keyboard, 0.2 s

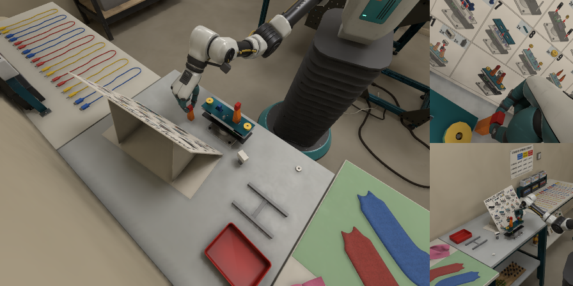R -81 554 466, 0 100 0, -65 0 -76, 5, tips 16 33 124, 16 61 125, 6 45 63, -10 43 56, -22 42 51. Base. Camera 630, 2 87 50, 100 -2 0

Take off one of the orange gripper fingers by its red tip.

> f2 x5
